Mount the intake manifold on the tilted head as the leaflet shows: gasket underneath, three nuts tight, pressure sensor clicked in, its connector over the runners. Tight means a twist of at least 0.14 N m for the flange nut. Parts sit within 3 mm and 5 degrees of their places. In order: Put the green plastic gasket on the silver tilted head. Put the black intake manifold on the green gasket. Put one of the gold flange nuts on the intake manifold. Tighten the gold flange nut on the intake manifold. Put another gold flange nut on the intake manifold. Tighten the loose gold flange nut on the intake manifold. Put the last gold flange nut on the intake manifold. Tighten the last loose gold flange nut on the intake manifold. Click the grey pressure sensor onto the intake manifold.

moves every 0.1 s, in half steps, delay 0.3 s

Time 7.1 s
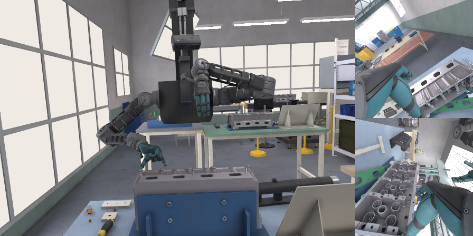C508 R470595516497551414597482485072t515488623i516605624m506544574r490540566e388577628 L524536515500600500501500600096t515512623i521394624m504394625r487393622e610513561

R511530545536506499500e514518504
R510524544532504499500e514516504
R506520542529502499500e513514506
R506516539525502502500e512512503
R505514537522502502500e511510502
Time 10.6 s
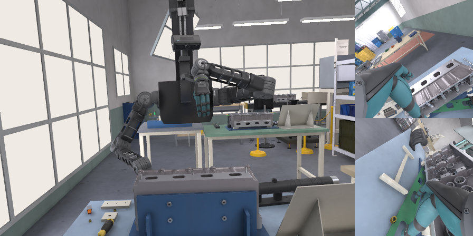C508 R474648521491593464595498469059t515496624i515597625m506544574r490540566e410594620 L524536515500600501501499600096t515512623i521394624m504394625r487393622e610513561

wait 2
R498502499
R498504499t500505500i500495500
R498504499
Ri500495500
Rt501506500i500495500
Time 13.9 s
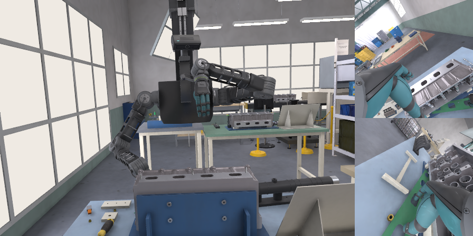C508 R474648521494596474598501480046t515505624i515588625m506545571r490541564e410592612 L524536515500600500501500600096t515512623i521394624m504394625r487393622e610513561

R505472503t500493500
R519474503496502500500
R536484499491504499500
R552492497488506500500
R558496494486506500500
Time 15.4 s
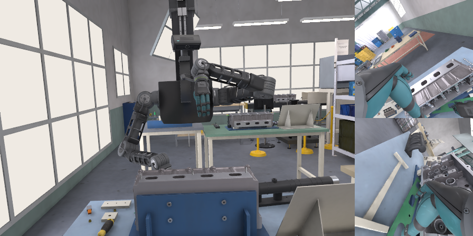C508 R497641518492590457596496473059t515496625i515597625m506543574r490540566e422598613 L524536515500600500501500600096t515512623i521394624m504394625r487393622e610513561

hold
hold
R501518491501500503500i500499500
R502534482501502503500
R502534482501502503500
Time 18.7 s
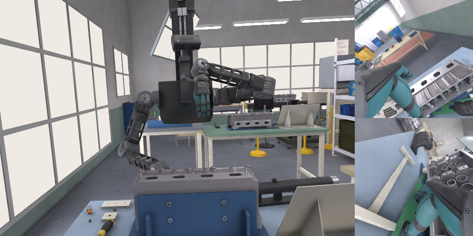C508 R497650515492590457597498478055t514498624i515593625m506543574r490540566e424597610 L524536515500600500501500600096t515512623i521394624m504394625r487393622e610513561

Rt501507501i500495501m500500497r500500497
hold
Rt501508501i500494501m500500497r500500497
Ri500494500m500500497r500500497
Rm500500497
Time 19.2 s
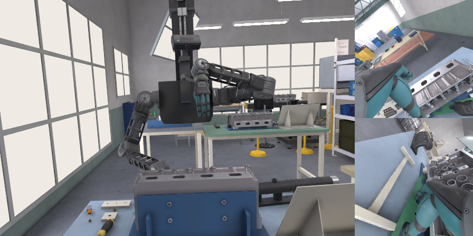C508 R497650515492590457597498478053t514499624i515590626m506543573r490540564e424597610 L524536515500600500501500600096t515512623i521394624m504394625r487393622e610513561

Rm500500497r500501497
hold
Rm500501498
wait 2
R500500500503500499500
R500496500506500499500
R501494498507500500500
R499494497509500501500
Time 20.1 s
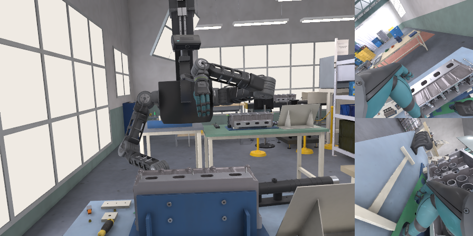C508 R497650515492590457597498478053t514499624i515590625m506545567r490541559e424597610 L524536515500600500501500600096t515512623i521394624m504394625r487393622e610513561

R501492498509500501500
R501490498510500499500
R501492506507496500500e503500495
R500494512504492500500
R501496517503492499500
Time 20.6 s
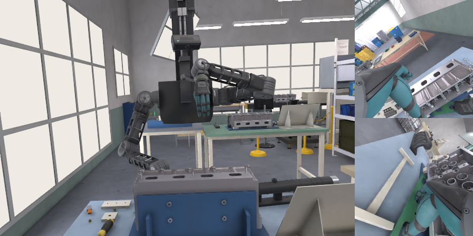C508 R497649515492593463597500478052t515500625i515590625m506545567r490541559e424597607 L524536515500600500501500600096t515512623i521394624m504394625r487393622e610513561

R501498517500490500500
R502500520500490500500
R503498521500490500500
hold
hold
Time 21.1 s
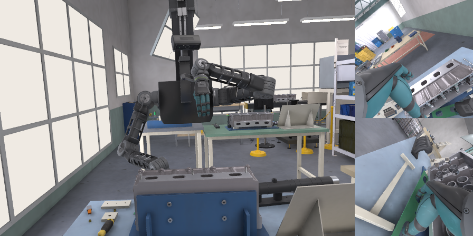C508 R498647518494594466599501484051t515501625i515589625m506545567r490541559e423596607 L524536515500600500501500600096t515512623i521394624m504394625r487393622e610513561

hold
R500500500
hold
hold
R511500502497502505500
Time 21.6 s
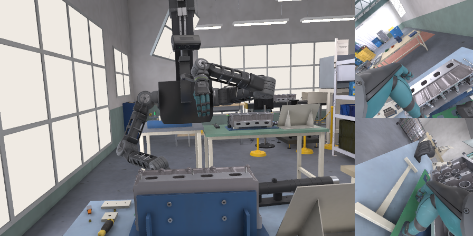C508 R498647521495594466599501488050t515501625i515589625m506545567r490541559e422596608 L524536515500600500501500600096t515512623i521394624m504394625r487393622e610513561

R520498506495504508500
R527496513494506510500t499506500r500501499
R524496518495508508500
R524496525498510506500
R525498532501510503500
R525498535499510502500
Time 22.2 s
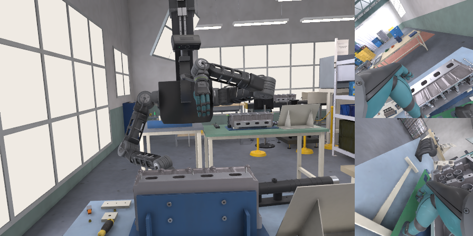C508 R501647522490593463599505485050t515501625i515589625m506545567r490541559e424597609 L524536515500600500501499600096t515512623i521394624m504394625r487393622e610513561

R524500537499512502500
R523500534502512501500
R523500531502510501500
R519502526500508500500
R515506521500506500500
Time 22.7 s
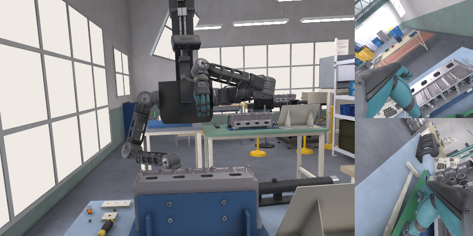C508 R507646530483592464597508476050t514502624i515589625m506545567r490542559e428601614 L524536515500600501501499600096t515512623i521394624m504394625r487393622e610513561

R507504512500504500500
R502502504
hold
hold
hold
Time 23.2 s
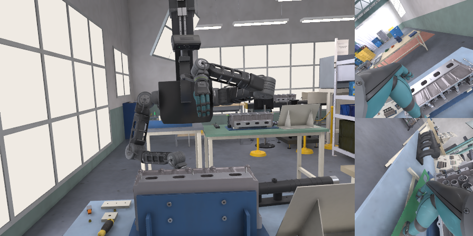C508 R512647537481592466595508469050t514502624i515589625m506545567r490542559e432603619 L524536515500600501501499600096t515512623i521394624m504394625r487393622e610513561

R500502500
R500506500
R500508500
R500508500
hold
Rt500504500
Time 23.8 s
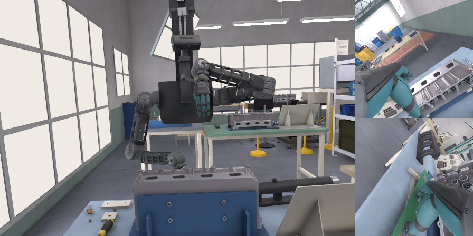C508 R512648537481592466595508469050t514502624i515589625m506545567r490542559e432603619 L524536515500600500501500600096t515512623i521394624m504394625r487393622e610513561

Rt500501500i500499500
Rt500499500i500501500
Rt500497500i500504500
Rt500495500i500505500
Rt500495500i500508500m500499503r500499503
Rt501499500m500499505r500499505
Ri500502500m500500506r500499505
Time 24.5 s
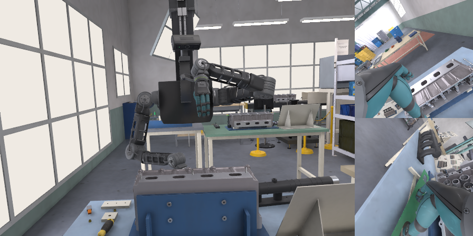C508 R512649537481592466595508469053t514499624i515590625m506545567r490542559e432603620 L524536515500600500501500600096t515512623i521394624m504394625r487393622e610513561

Rm500500504r500499504
Rm500500503r500499503
hold
hold
R501480503
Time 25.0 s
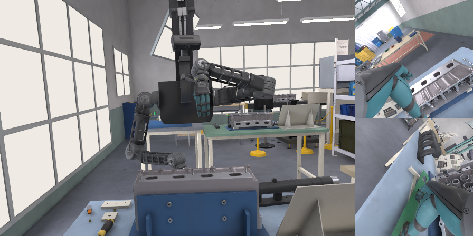C508 R512649537481592466595508469058t515497624i515597625m506544573r490540564e432603620 L524536515500600500501500600096t515512623i521394624m504394625r487393622e610513561

R497458508
R487442513
R472436518
R454426523
R439420525500502500500e453486518
R428420520501508498500
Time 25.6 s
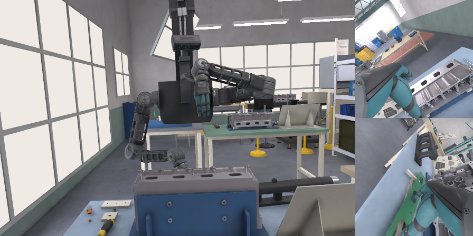C508 R511641538481592465595508469058t515497624i515597625m506544574r490540566e430603620 L524536515500600500501500600096t515512623i521394624m504394625r487393622e610513561

R422426514503514495500
R416432506506522494500
R408438499505528492500
R406442495506534490500
R404444494508536488500e468486527
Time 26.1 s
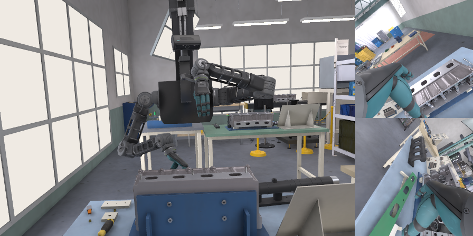C508 R495621543481592467593506464058t515497624i515597625m506544574r490540566e418599624 L524536515500600500502500600096t515512623i521394624m504394625r487393622e610513561

R403444493508536488500e475486524
R403444493508536488500
R401444491508536488500
R403444493506536490500
R403444493506536490500
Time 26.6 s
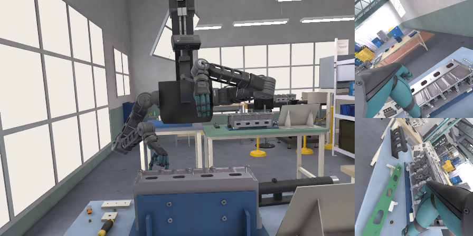C508 R470606543483596478579501439058t515497624i515597625m506544574r490540566e408594631 L524536515500600500502500600096t515512623i521394624m504394625r487393622e610513561

R404444491508536488500e490494501
R401444491508536488500e493496493
R403444493506536487500
R403444493506536490500
R403444493506536490500
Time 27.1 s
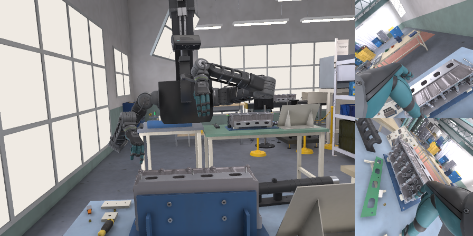C508 R444591541488599489555498417058t515497624i515597625m506544574r490540566e402591634 L524536515500600500501500600096t515512623i521394624m504394625r487393622e610513561

R401444491508536488500
R407448493508534488500e472472477
R441466496504522493500e474476488
hold
hold
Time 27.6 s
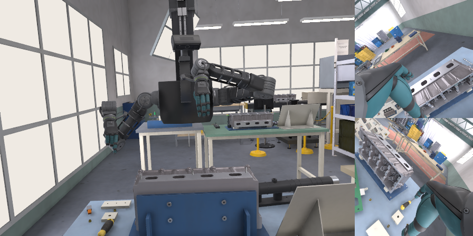C508 R419577540497600498525499403058t515497624i515597625m506544574r490540566e399587629 L524536515500600500501500600096t515512623i521394624m504394625r487393622e610513561

hold
R500500500
hold
hold
R500500500
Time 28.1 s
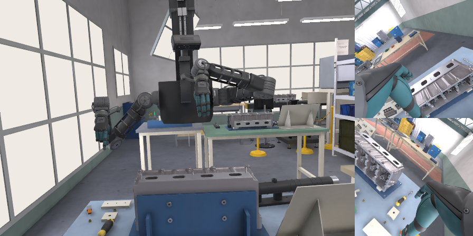C508 R412572539500600500516500401058t515497624i515597625m506544574r490540566e395584628 L524536515500600500501500600096t515512623i521394624m504394625r487393622e610513561

Li499500500m500507500r500502500
Li497500500m500533494r500520501
Li495500500m501556473r501552487
Li495500500m502552457r502563457
Lm502529460r502543447
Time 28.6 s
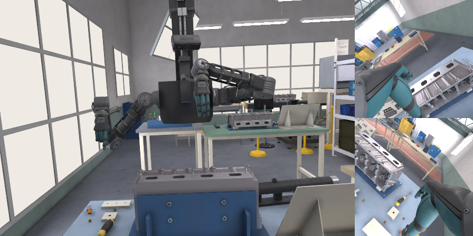C508 R411572539500600500516500401058t515497624i515597625m506544574r490540566e395584628 L524536515500600500501500600096t515512623i521394624m504398625r488395622e610513561

Lr502515460
Lm501503491r501502486
Lm500500494r500500494
Lm500500496r500500497
R500496500 L500496500
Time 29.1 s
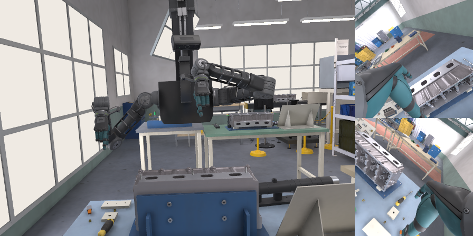C508 R411572539500600500516500401058t515497624i515597625m506544574r490540566e395584628 L524536515500600500501500600072t515512623i515395624m506456579r490460570e610513561

R500490500e500488500 L500490500e500488500
R500478500e502476501 L500478500e500476500
R500468500e501466503 L500468500e500466500
R500458500e498460499 L500458500e500460500
R500450500e496454495 L500450500e498456499
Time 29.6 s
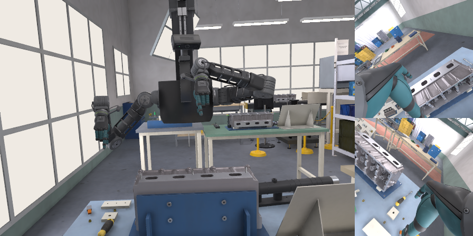C508 R411571539500600500516500401058t515497624i515597625m506544574r490540566e395584628 L524534515500600501501499600072t515512623i515395624m506457574r490460566e610512561

R500446500e497452493 L500446500e498454499
R500452500e499454497 L500452500e500454500
R500458500e500456500 L500458500e500456500
R500460500e500458500 L500460500e500458500
R500458500e499458497 L500458500e500458500
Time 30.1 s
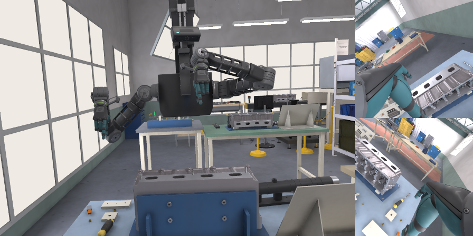C508 R411558539500600500516500401058t515497624i515597625m506544574r490540566e395573627 L524522515500600500501500600072t515512623i515395624m506457574r490460566e609502561

R500458500e501460498 L500458500e500458500
R500460500e502460501 L500460500e500460500
R500460500e500458500 L500460500e500458500
R500460500e500458500 L500460500e500460500
R500458500e500458500 L500458500e500460500
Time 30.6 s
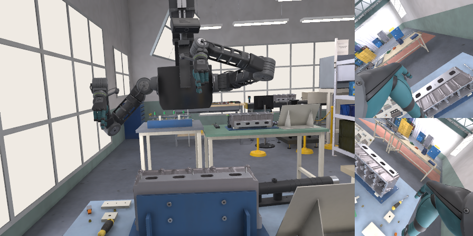C508 R412547539500600500516500401058t515497624i515597625m506544574r490540566e395562627 L524511515500600501501499600072t515512623i515395624m506457574r490460566e609490561

R500458500e500458500 L500456500e500458500
R500460500e502458501 L500460500e500458500
R500458500e502458501 L500460500e500458500
R500458500e500456500 L500458500e500456500
R500458500e500458500 L500458500e500458500
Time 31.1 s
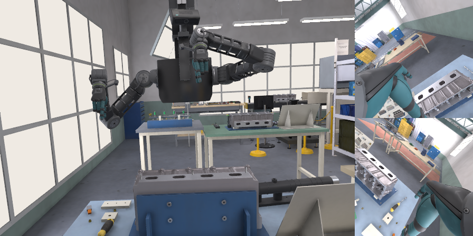C508 R412537539500600500516500401058t515497624i515597625m506544574r490540566e395551627 L524500515500600500501500600072t515512623i515395624m506457574r490460566e609480561

R500460500e500458500 L500458500e500458500
R500458500e500458500 L500458500e500458500
R500462500e501458503 L500462500e500460500
R500470500e505462508 L500470500e503464499
R500482500e506476506 L500482500e502476501
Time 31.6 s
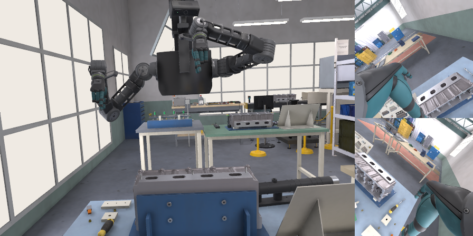C508 R412526539500600500516500401058t515497624i515597625m506544574r490540566e395540627 L524489515500600500501500600072t515512623i515395624m506457574r490460566e609469561

hold
hold
hold
hold
hold
